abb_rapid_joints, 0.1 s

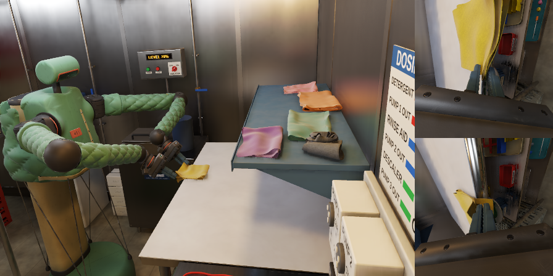R joints 99 39 -119 132 -157 69 11, 685 -53 917, 77 19 -62, -60 -15 -79, 2. L joints 83 46 -99 132 25 -74 -4, 697 85 919, 76 -15 -63, -62 13 -77, 15. Torso joints 635. Base. Camera 1328 -1417 1646, -30 89 -34, 95 29 -8
T_ROB_R: MoveAbsJ [99.5,38.8,-118.5,132.3,-156.6,69.2,11.5], vmax, fine, tool0;
T_ROB_R: g_MoveTo 1.7;
T_ROB_L: MoveAbsJ [82.7,46.3,-99.2,131.9,24.8,-74.2,-3.6], vmax, fine, tool0;
T_ROB_L: g_MoveTo 15.2;
Set_torso [634.6];
Set_base [0.0,0.0,0.0];

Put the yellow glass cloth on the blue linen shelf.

T_ROB_R: MoveAbsJ [99.4,38.8,-118.5,132.3,-156.7,69.3,11.5], vmax, fine, tool0;
T_ROB_R: g_MoveTo 0.0;
T_ROB_L: MoveAbsJ [82.7,46.4,-99.2,132.0,24.7,-74.2,-3.6], vmax, fine, tool0;
T_ROB_L: g_MoveTo 10.2;
Set_base [-0.2,0.0,0.0];
